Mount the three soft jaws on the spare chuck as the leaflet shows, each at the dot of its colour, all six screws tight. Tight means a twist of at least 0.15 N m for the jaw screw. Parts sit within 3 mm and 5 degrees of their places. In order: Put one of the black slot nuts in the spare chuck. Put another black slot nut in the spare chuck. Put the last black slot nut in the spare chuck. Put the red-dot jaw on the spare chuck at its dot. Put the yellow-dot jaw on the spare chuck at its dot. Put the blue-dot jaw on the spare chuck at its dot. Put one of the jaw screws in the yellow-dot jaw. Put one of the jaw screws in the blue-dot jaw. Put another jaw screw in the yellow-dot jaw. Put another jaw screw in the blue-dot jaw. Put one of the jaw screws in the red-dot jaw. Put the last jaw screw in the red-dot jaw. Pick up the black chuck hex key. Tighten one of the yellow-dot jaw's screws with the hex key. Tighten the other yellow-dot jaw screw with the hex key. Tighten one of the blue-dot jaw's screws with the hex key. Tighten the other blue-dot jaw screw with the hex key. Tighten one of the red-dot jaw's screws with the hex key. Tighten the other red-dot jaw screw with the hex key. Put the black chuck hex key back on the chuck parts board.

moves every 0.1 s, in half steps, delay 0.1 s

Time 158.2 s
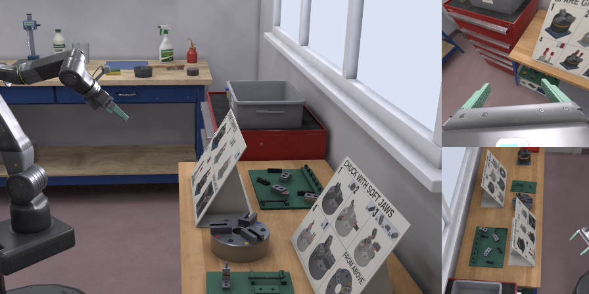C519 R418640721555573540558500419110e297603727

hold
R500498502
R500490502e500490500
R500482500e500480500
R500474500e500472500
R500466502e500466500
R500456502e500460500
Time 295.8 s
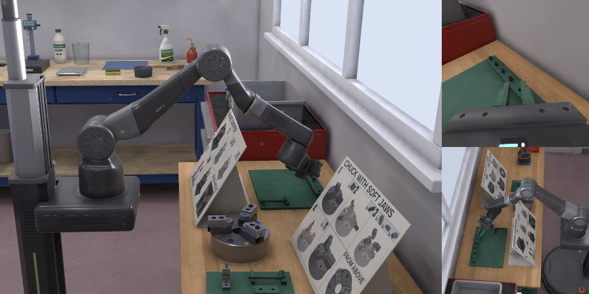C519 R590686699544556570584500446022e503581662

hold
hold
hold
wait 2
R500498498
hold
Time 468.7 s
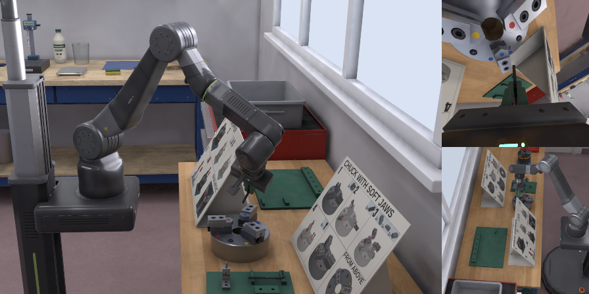C519 R534667620497579561421460547006e478559627

R559516585454534550500
R548514591452534549500
R537514596450536547500
R532516603447536543500
R526524606446536537500
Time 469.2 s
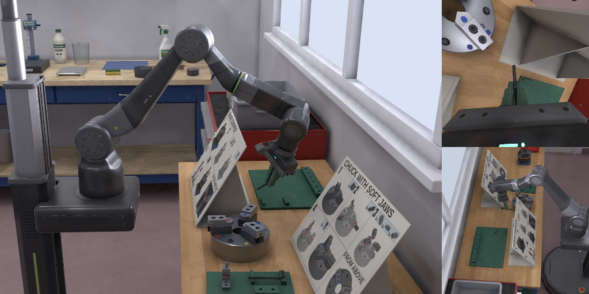C519 R546671642473592530458461582006e488563646

R522538604446536533500
R515562587451532529500
R510582565456526522500
R507580535470518514500
R500564516485510506500
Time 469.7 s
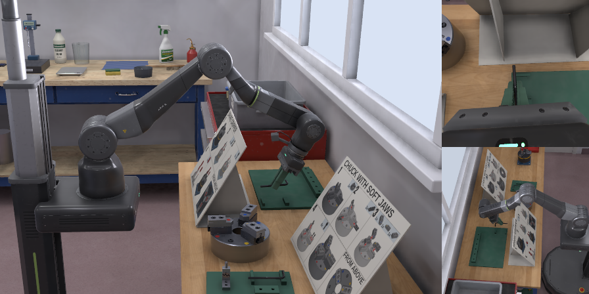C519 R552686665452588499490496599006e502580669

R498534502
R498510500500500500500
R498500498500500500500
hold
hold
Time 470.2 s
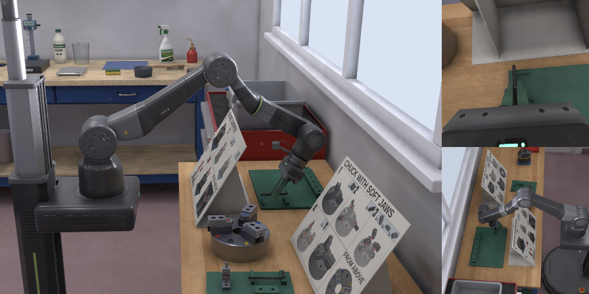C519 R552693666450587496493500600006e506588672

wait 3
R498498500
hold
R498508500
R498520500
R498524500
R500520500
R500514498
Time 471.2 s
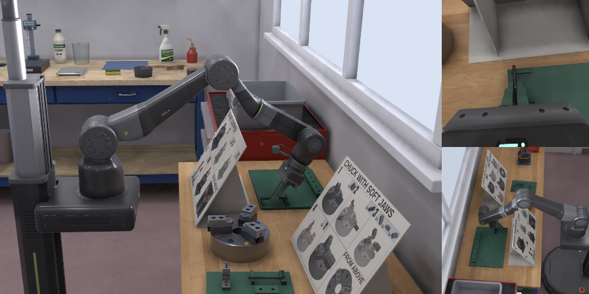C519 R552697666450587496493500600006e507590673

R498508498
hold
R498500500
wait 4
R498498498
hold
hold
hold
R498498498500500500516
hold
hold
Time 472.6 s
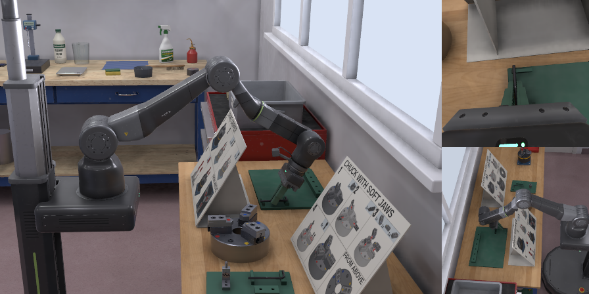C519 R552699665450587496493500600006e508591673

R498498500
hold
hold
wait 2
R502492500500500500538
R508482501
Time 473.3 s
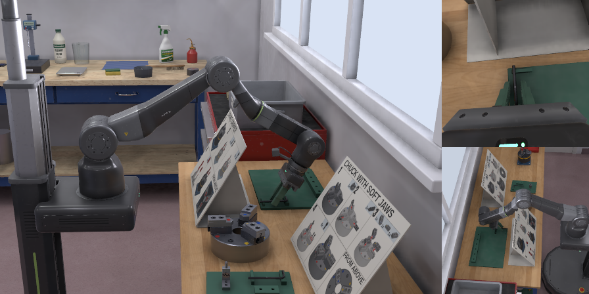C519 R552698665450587496493500600022e508591673

R512474500
R512468498
R505452489
R495434476
R485418460
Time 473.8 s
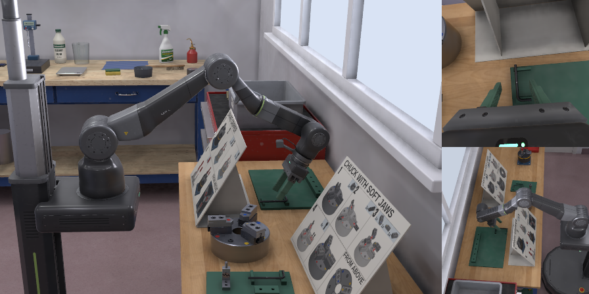C519 R555689664450587496493500600060e507589672

R479410448
R478412442
R481424446
R484450458
R488474469
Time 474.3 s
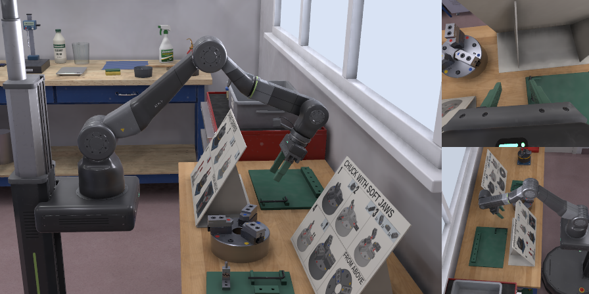C519 R550667650451587497493500600060e497573663

R494490485
hold
R498500500
hold
hold
R498498500
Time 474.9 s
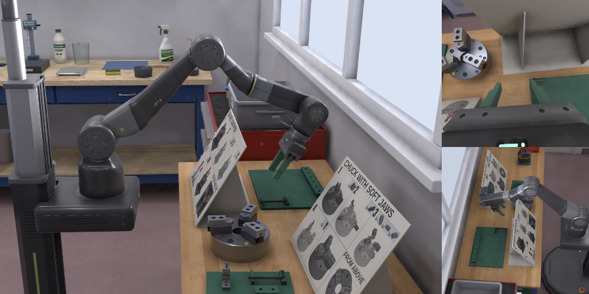C519 R549666648450587497493500600060e497572662

hold
hold
hold
hold
hold
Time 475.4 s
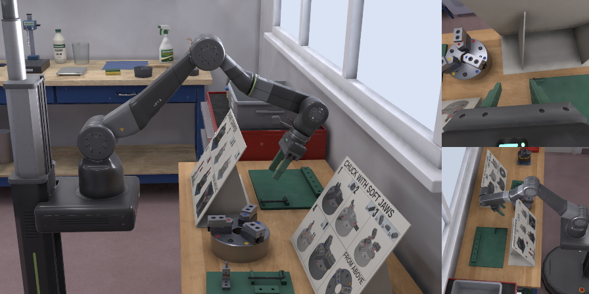C519 R549666648450587497493500600060e497572662

hold
hold
hold
hold
hold
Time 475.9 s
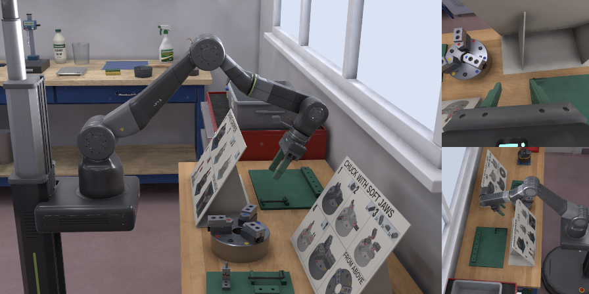C519 R549666648450587497493500600060e497572662

done
